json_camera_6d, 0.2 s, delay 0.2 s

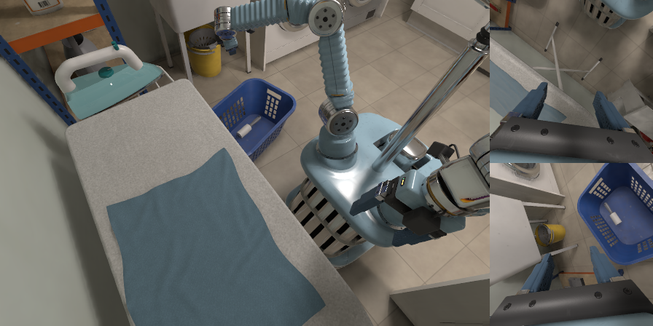R -62 -492 1063, 1 -14 99, 31 94 13, 65. L 245 109 474, -30 49 82, 80 59 -6, 83. Camera 1424, -2 -51 -86
{"right": {"position": [-0.062, -0.492, 1.063], "rotation": [0.950, -0.307, -0.054, 0.311, 0.941, 0.134], "gripper": 0.065}, "left": {"position": [0.245, 0.109, 0.474], "rotation": [0.514, -0.639, 0.573, 0.804, 0.591, -0.063], "gripper": 0.083}}

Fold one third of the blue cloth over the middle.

{"right": {"position": [-0.077, -0.487, 1.013], "rotation": [0.993, -0.039, 0.113, 0.031, 0.997, 0.071], "gripper": 0.068}, "left": {"position": [0.218, 0.099, 0.482], "rotation": [0.385, -0.733, 0.560, 0.855, 0.512, 0.082], "gripper": 0.079}}
